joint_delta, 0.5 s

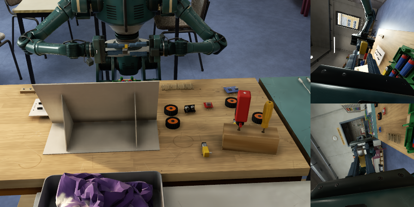R joints 37 51 -51 121 -43 35 -163, 366 -16 212, 0 100 0, 0 0 -100, 18. L joints 28 46 -38 119 -52 44 -156, 372 29 212, 0 -100 0, 0 0 -100, 30. Torso joints 405. Base. Camera 1807 39 844, -84 5 -54, 6 100 0

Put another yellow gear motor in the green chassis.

R500500500500500500500494 L514483478501476482518500
